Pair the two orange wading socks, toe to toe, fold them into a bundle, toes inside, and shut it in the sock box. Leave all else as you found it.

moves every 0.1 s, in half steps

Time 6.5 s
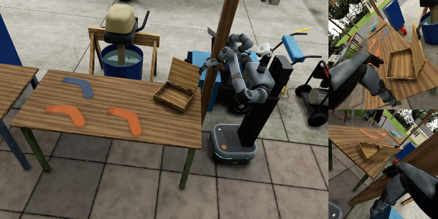C546 R671804689500600499400500496096t517487622i529606624m506607625r482607621e682796769 L610788633500600500600500505096t517513622i529394623m506393625r482393621e662776554

hold
B497500500
B488500500
B477500500
B465500500
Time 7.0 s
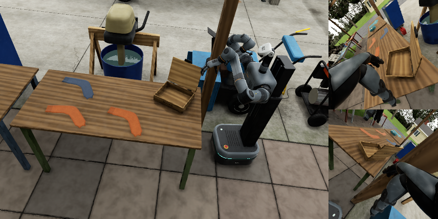C546 R677804689501600499400501496096t517487622i529606623m506607625r482607621e688796769 L616789633501600500600499505096t517513622i529394623m506393625r482393621e667776554

B456500500
B448500499
B442500499
B437500499
B436500500
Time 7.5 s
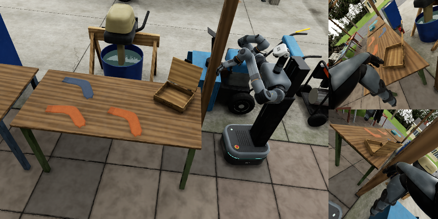C546 R709804691500600499400500496096t517487622i529606623m506607625r482607621e717796771 L648788635500600500600500505096t517513622i529394623m506393625r482393621e696776555

B437500500
B439500500
B444500500
B451500499
B460500499
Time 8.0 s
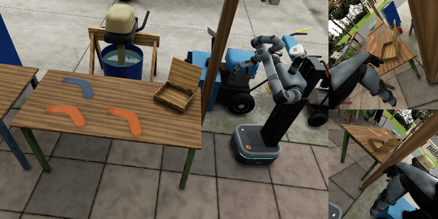C546 R741804692500600499400500496096t517487622i529606623m506607625r482607621e749796772 L679788636500600500600500504096t517513622i529394623m506393625r482393621e728776557

B470500500
B481500500
B492500501
B499500505
B501500513
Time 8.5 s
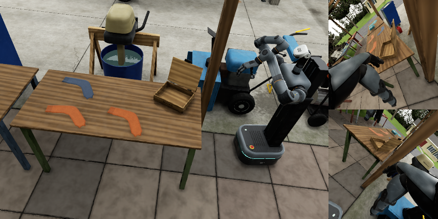C546 R747804692500600499400500496096t517487622i529606623m506607625r482607621e758796772 L686788636500600500600500505096t517513622i529394623m506393625r482393621e737776557

B501500523
L504498498 B500500532
L504498496 B500500541
B500500548
R498500498 B500500555
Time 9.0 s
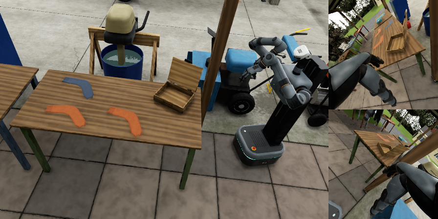C546 R741804682500600499402500481096t517487622i529606623m506607625r482607621e743796764 L689788617500600500598500520096t517513622i529394623m506393625r482393621e750776548

B500500561
B500500566
B500500571
L502500498 B500500575
B500500578
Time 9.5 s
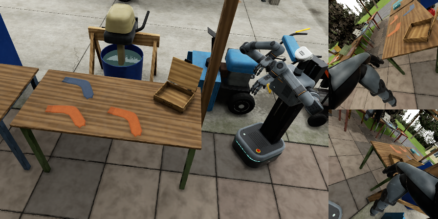C546 R736804662501600500410500456096t517487622i529606623m506607625r482607621e716795743 L703788586500600500589500545096t517513622i529394623m506393625r482393621e779776536

R502500498 B500500580
B500500581
B500500581
B500500580
B500500576
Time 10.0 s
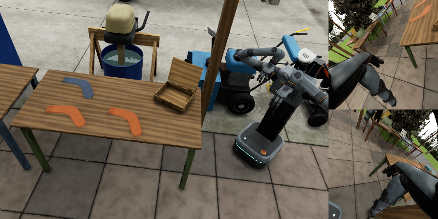C546 R737804639501600500428500431096t517487622i529606623m506607625r482607621e693795710 L728788556500600500571500570096t517513622i529394623m506393625r482393621e816776532

B500500573
B500500568
B500500563
B500500556
B500500549
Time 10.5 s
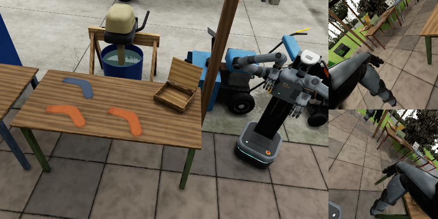C546 R742804622501600500447500415096t517487622i529606623m506607625r482607621e683795679 L754788539500600500552500585096t517513622i529394623m506393625r482393621e846776537

R498500502 L498498502 B500500541
B500500533
L498500502 B500500524
B500500515
L498500502 B500500507
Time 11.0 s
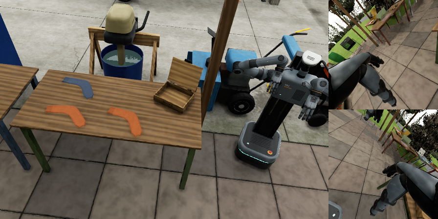C546 R745804615501600500456500410096t517487622i529606623m506607625r482607621e680795664 L765788534500600500544500590096t517513622i529394623m506393625r482393621e859776542

R498500502
hold
hold
hold
hold
B503500500
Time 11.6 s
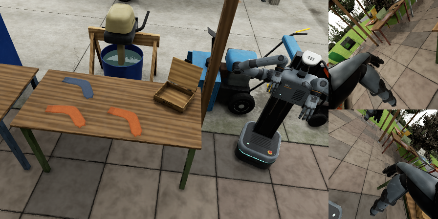C546 R745804615501600500456500410096t517487622i529606623m506607625r482607621e680796663 L765788534500600500544500590096t517513622i529394623m506393625r482393621e860776542

B508500500
B514500500
B520500500
B526500500
B531500500
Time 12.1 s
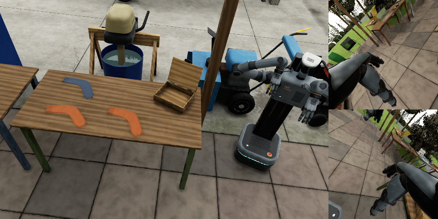C546 R741804607501600500456500410096t517487622i529606623m506607625r482607621e676796655 L761788527500600500544500590096t517513622i529394623m506393625r482393621e856776534

B537500500
B542500500
B547500500
B551500500
B556500500
